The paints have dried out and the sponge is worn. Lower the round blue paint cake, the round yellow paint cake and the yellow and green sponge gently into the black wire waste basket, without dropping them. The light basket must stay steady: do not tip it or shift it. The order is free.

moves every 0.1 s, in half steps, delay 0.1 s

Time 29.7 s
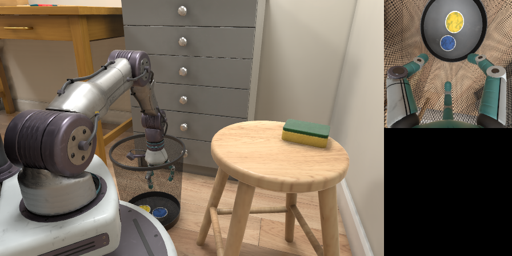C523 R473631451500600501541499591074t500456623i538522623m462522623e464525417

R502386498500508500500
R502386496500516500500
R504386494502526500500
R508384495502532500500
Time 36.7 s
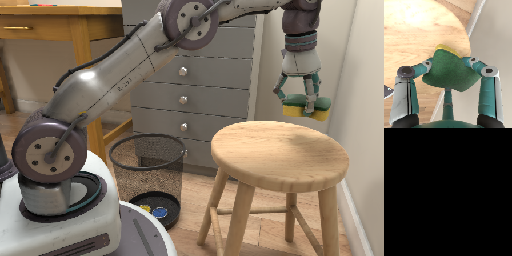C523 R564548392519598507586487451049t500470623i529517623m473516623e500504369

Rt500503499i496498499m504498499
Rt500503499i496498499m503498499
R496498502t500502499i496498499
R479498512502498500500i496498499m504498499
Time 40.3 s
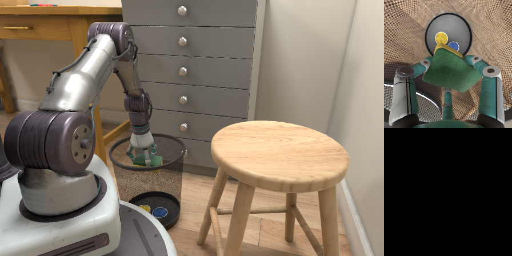C523 R462626453502600510600499491058t500467624i533519624m469518624e456521416

R500608498502498500500
R500606498
R502606500
R502598500
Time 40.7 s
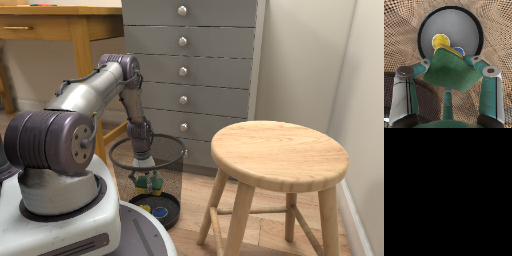C523 R462649453502599510600499492058t500467624i533519624m469518624e457541421

R502588500
R502572500
R502558500
R500542500
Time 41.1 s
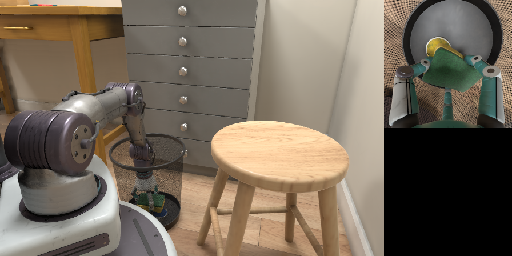C523 R462665453502599510600499492058t500467624i533519624m469518624e457557422

R500528500
R500512500
hold
hold
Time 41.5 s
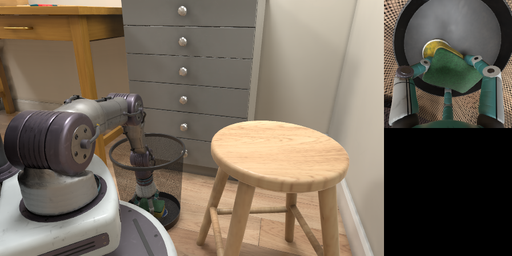C523 R462669453502599510600499492058t500467624i533519624m469518623e457561421

Rt500503500i496498500m504498500
Rt500497500i501500500m499500500
Rt500488500i507504500m491505500
Rt500483499i511506499m487507499
Rt500485499i510506499m488507499
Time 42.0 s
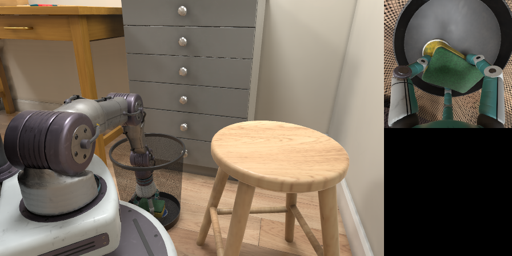C523 R462669453502599511600499492075t500456624i539522624m462522624e457561421

Rt500491499
Rt500497500i503502500m497502500
hold
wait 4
R502494500
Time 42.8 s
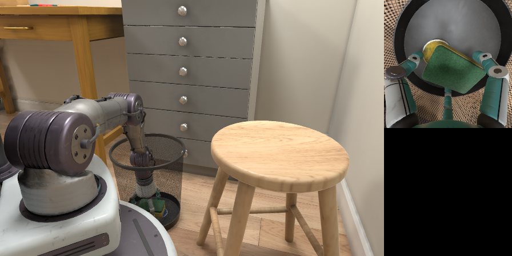C523 R462669453502599511600499492091t500448623i545526623m455526623e457561421

R502478500
R502456500
R500430500
R500408500
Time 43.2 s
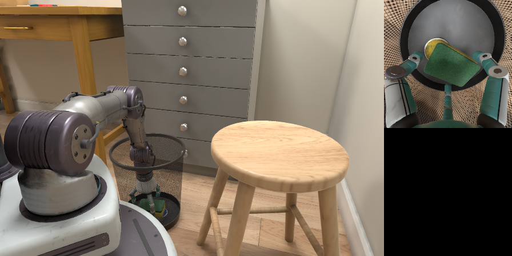C523 R462663453502599511600499492091t500448623i545526623m455526623e457556422

R500394500
R500388498
R500386498
R500386500
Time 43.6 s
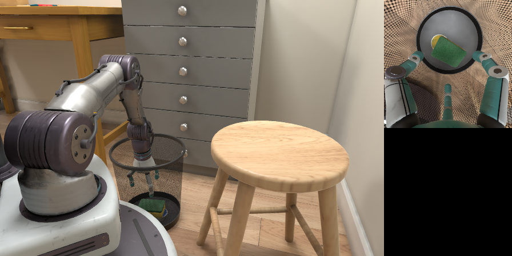C523 R462641453502599511600499492091t500448623i545526623m455526623e457536421

R500386500
R502386500
R502386502
R502384502496500502500
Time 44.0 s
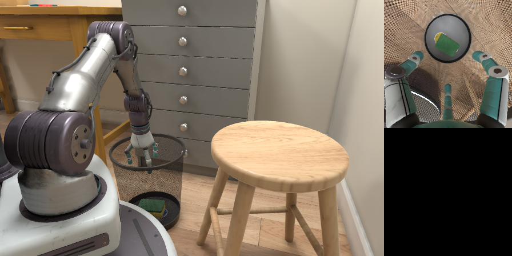C523 R462614453502599511600499492091t500448623i545526623m455526623e456512412

R500384502
R500388502496500502500
R500398500496500502500
R502412500496500502500
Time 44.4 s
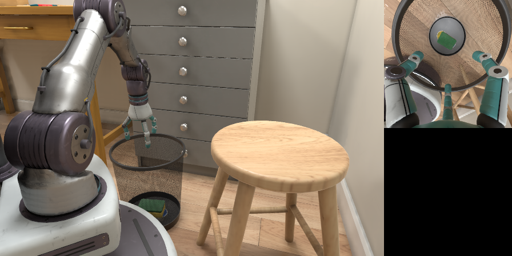C523 R462591453502600509600499492091t500448623i545526623m455526623e454500403

R502430500
R500450500
R500474500498500500500
hold
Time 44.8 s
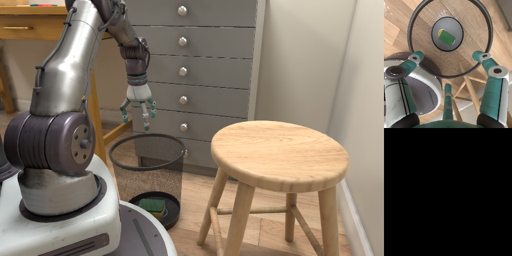C523 R462580453501600507600499492091t500448623i545526623m455526623e454496399

hold
R500500498
hold
hold
